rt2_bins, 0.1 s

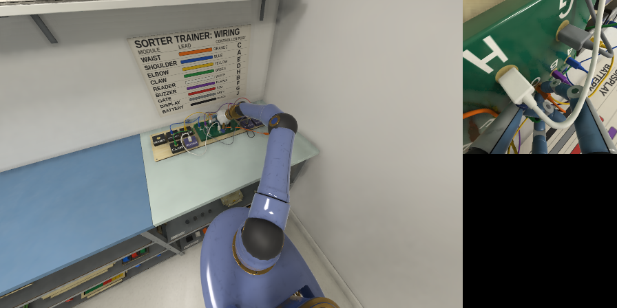R 754 -115 37, 62 47 -63, 50 38 78, 19, tips 0 28 100, 11 4 143, -11 5 144. Base. Camera 8 117 654, 58 -28 -77, -44 -90 0

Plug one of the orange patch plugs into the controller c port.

0 128 128 128 128 128 128 248 128 128 128 128 128 128 128 128 128 128 128 128
